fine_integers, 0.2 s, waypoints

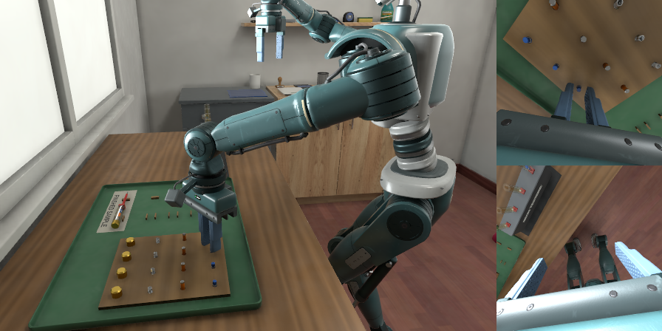R 417 -2 331, 0 0 -100, 0 -100 0, 110. L 207 585 34, 0 0 -100, 97 -25 0, 20. Base. Camera -187 1048 442, 51 -77 -38, -84 -55 0
41667,-246,33089,-31416,1,0,11000,20701,58453,3397,24879,19173,24,1962,0,0,0

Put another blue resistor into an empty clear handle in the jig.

41664,-252,33089,-31416,1,0,11000,20700,58452,2697,24885,19170,34,1962,-3,-1,1
